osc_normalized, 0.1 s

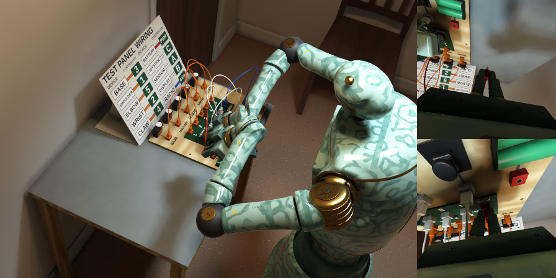R 571 -104 46, 62 -1 -79, 1 100 0, 11. L 503 75 179, 59 1 -81, 0 100 1, 11. Base. Camera 181 1046 1433, 21 -62 -76, -91 -41 9

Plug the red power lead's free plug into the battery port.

[0.000, 0.000, 0.009, 0.000, 0.000, 0.000, 0.62, 0.000, 0.000, 0.000, 0.000, 0.000, 0.000, 1.00, 0.000, 0.000, 0.000]
